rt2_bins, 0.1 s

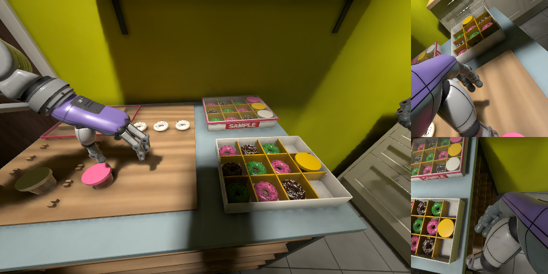R 411 -440 182, -41 68 -61, 81 -3 -58, 39, tips 15 20 124, 21 74 125, 4 74 125, -12 75 122. L 443 170 87, 0 0 -100, -9 100 0, 74, tips 15 -2 125, 24 -91 126, 6 -91 125, -10 -40 66. Base. Camera 221 -6 321, 76 -5 -65, -7 -100 0

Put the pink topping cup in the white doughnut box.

0 128 128 128 128 128 128 151 128 128 128 128 128 128 128 128 128 128 128 128 126 141 127 128 128 122 59 128 128 128 128 128 128 128 128 128 128 128 128 128 128 128
